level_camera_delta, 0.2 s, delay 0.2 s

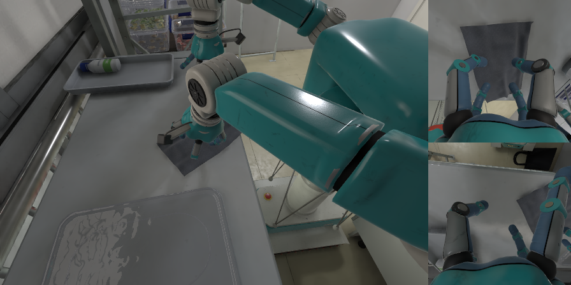R -22 327 517, 0 100 0, -55 0 -83, 54, tips 0 -34 123, 95 0 110, 0 34 123, -96 0 108. L -47 361 316, -22 92 32, -96 -26 9, 56, tips 0 35 122, 36 0 122, 0 -34 122, -34 0 122. Camera 1328, -1 77 64, 100 2 0

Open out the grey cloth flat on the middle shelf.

R500500500t500500500i502500498m500500500r500500500 L523491519491491493506t500503501i502500501m500496501r496500501
